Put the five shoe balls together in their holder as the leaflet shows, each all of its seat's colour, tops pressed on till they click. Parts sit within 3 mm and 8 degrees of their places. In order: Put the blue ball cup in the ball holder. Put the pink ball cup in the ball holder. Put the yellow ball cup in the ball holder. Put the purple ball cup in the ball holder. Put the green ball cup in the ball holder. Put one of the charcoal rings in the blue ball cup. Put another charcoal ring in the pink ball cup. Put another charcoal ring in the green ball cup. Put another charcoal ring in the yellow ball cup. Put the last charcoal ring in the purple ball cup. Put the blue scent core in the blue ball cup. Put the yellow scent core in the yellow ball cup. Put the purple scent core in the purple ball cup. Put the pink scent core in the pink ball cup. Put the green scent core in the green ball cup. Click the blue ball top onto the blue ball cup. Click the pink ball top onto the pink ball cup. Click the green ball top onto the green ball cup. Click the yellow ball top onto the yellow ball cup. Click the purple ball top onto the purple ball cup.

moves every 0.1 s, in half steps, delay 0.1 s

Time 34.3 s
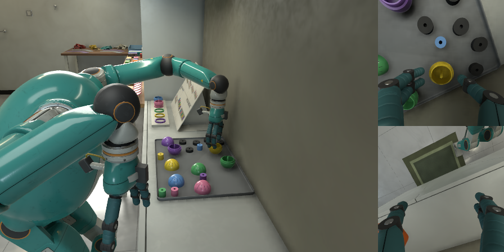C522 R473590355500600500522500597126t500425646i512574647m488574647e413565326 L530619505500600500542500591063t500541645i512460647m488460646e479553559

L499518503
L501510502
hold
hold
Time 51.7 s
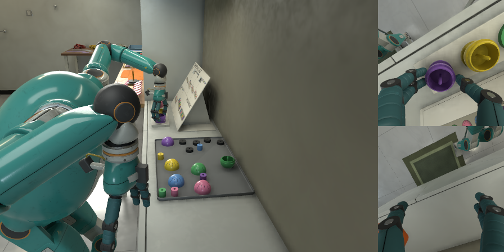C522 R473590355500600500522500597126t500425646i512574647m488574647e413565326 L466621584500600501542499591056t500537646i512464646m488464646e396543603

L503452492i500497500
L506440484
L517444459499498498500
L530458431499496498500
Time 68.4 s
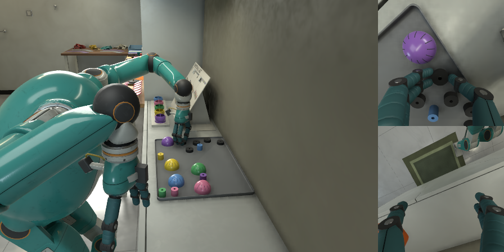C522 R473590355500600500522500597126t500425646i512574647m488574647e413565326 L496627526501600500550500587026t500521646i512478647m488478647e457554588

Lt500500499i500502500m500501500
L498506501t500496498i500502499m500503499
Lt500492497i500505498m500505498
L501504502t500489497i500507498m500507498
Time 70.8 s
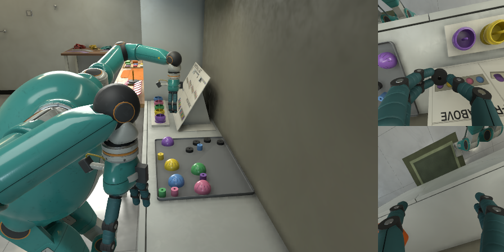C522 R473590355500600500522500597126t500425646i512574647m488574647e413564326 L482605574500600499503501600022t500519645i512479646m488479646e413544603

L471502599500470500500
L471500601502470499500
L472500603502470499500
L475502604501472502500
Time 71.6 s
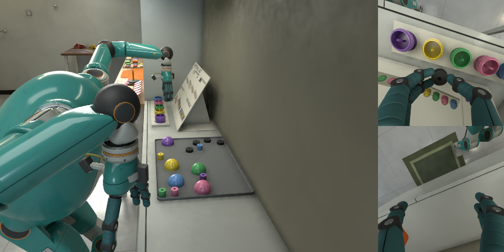C522 R473590355500600500522500597126t500425646i512574647m488574647e413564326 L470605619501600499458501591022t500519645i512479646m488479646e397543603

L470502602502470499500
L468502598500470500500
L470502597500470500500
L472504598503470501500
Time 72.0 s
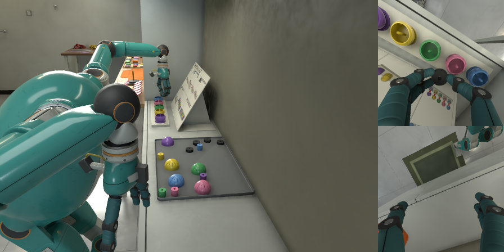C522 R473590355500600500522500597126t500425646i512574647m488574647e413564326 L463606642501600498438502579022t500519645i512480646m488479646e400543603

L475510595503472501500
L477516585502476499500
L484522567502482499500
L491522544503488501500
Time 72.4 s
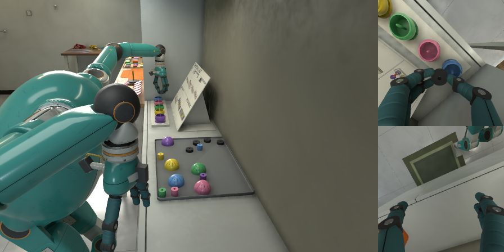C522 R473590355500600500522500597126t500425646i512574647m488574647e413564326 L458609660501600499425502566022t500519645i512480646m488479646e409547604

L498514521
hold
L500500500
hold
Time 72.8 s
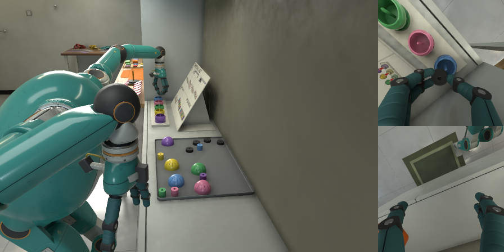C522 R473590355500600500522500597126t500425646i512574647m488574647e413564326 L458611663501600500423501564022t500519645i512480646m488479646e411548605

hold
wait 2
L492500502
L486500502
L483500501
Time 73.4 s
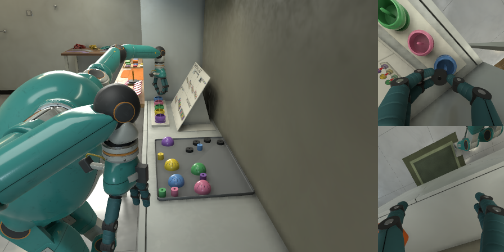C522 R473590355500600500522500597126t500425646i512574647m488574647e413564326 L457611663501600500423501564022t500519645i512480646m488479646e410547605

L487502500
L492506502
L495512502
L498514501
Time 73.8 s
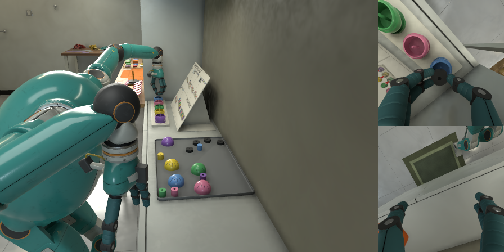C522 R473590355500600500522500597126t500425646i512574647m488574647e413564326 L455612663501600500423501564022t500519645i512480646m488479646e409547605

L500514500
L502514499
L499514498
hold
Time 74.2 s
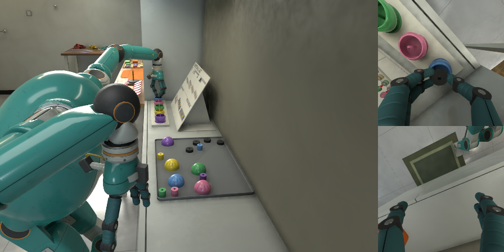C522 R473590355500600500522500597126t500425646i512574647m488574647e413564326 L455615663501600500424501564022t500519645i512480646m488479646e409548605

L500502500
hold
L500500500
hold
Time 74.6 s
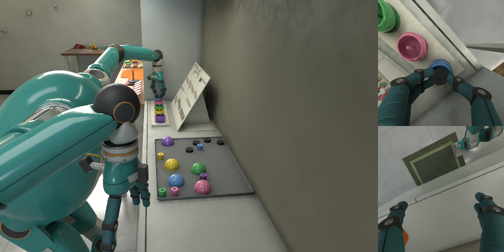C522 R473590355500600500522500597126t500425646i512574647m488574647e413564326 L455616663501600500423501564022t500519645i512480646m488479646e409548605

Lt500494498i500505498m500506498
L500498500t500498499i500502499m500502499
Lt500501500i500499500m500499500
Lt500502500i500498500m500498500
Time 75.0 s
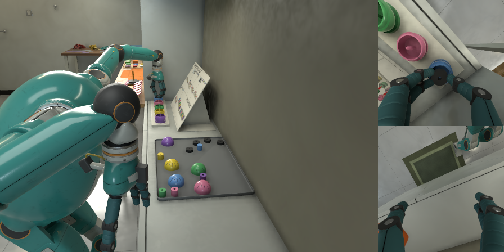C522 R473590355500600500522500597126t500425646i512574647m488574647e413564326 L454616663501600500424501564023t500520645i512479646m488479646e409548605

L500496500t500503500i500496500m500496500
L500488500t500504500i500495500m500495500
L501478497t500507500i500494500m500494500
L507464481i500497500m500497500
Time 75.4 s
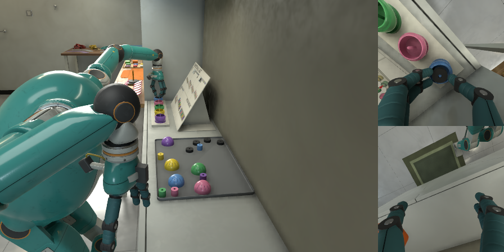C522 R473590355500600500522500597126t500425646i512574647m488574647e413564326 L454614663501600500423501564031t500523645i512475646m488475646e408547604

L516458458
L525468429
L529482405
L531492395e458494495
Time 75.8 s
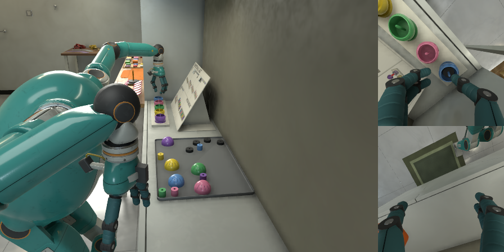C522 R473590355500600500522500597126t500425646i512574647m488574647e413564326 L459606651501600500424501564038t500528645i512473646m488473646e399543603

Re504506500 L530496394497498499500
L530500392
L524502390498500501500
L522500389
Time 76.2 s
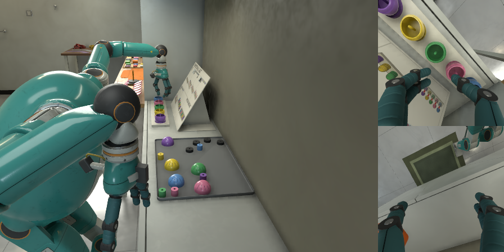C522 R473590355500600500522500597126t500425646i512574647m488574647e413565326 L465606627501600500423501564038t500528645i512473646m488473646e394542602

L518500391498502501500
L520500394498508501500
L521498398497516499500
L523500406497526499500
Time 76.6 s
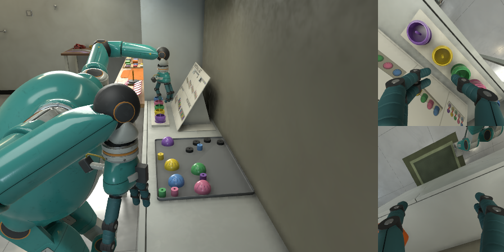C522 R473590355500600500522500597126t500425646i512574647m488574647e413565326 L469605603501600501426500567038t500528645i512473646m488473646e395542602

L523502415498534501500
L521502420498536501500
L520502423498536501500
L519502427498538501500
